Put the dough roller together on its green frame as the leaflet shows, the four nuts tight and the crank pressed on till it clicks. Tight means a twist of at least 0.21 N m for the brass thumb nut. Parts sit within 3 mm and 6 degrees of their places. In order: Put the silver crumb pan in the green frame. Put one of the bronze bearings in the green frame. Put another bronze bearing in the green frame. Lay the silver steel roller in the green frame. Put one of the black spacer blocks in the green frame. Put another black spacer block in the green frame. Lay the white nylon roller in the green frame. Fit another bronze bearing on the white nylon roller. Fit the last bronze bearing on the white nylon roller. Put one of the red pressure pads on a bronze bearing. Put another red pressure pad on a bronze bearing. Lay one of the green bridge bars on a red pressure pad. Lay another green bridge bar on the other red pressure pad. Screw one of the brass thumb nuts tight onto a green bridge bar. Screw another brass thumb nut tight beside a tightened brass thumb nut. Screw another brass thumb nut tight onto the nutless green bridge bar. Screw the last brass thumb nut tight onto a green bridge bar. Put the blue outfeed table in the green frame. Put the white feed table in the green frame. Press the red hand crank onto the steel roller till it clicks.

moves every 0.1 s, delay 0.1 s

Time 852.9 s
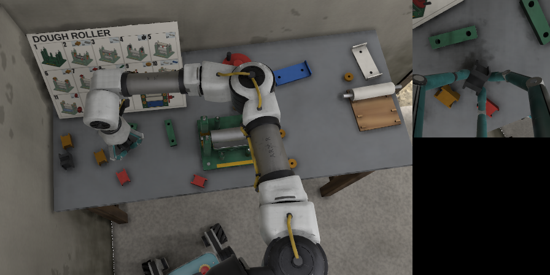C571 R442778338500600500567500426028t500472700i514508699m487509699e532692345

R555450506500475501500e559472502
R560451505499471500500e563472499
R561453504499469500500
R560450504499467500500
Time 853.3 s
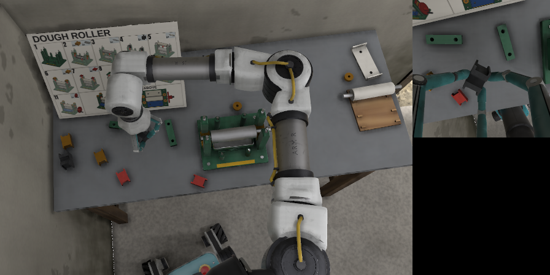C571 R461761340499600500586501449027t500472700i514508699m487509699e553682345

R560448504499467500500
R561448504500468499500
R563452503500470499500
R563460503499473499500
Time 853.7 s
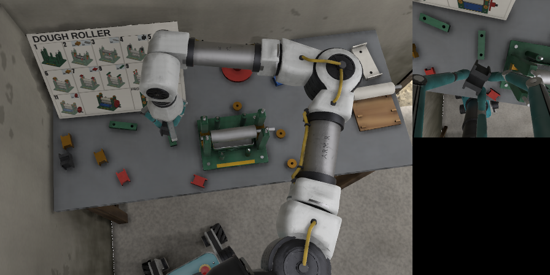C571 R482744342498600500599502486027t500472700i514508699m487509699e574676340

R561471503499477500500
R547493502499485499500
R529512501500491499500
R513523499
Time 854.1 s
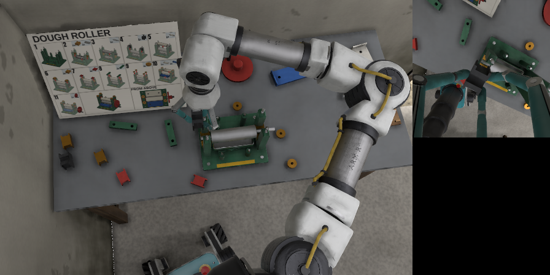C571 R502737343498600499599502510027t500472700i514508699m487509699e590676332

R504524499
R500521499e506506497
R499518499e503503498
R499512499
